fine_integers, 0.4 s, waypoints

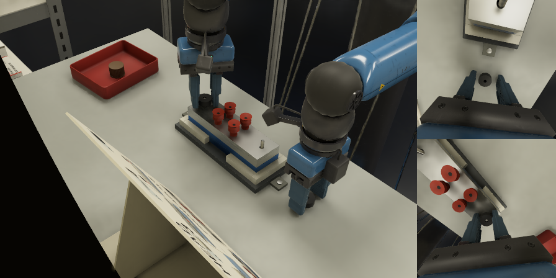R 441 -66 74, 1 0 -100, 84 -55 1, 28. L 445 197 16, 0 0 -100, -100 4 0, 46. Base. Camera 920 455 608, -51 -54 -67, -73 68 1
44145,-6631,7439,27595,14901,177,2778,44509,19664,1628,-21793,22584,-18,4576,0,0,0

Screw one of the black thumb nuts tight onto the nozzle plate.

44154,-6621,7410,27532,15018,182,2211,44499,19660,1638,-21792,22583,-19,4576,19,0,0
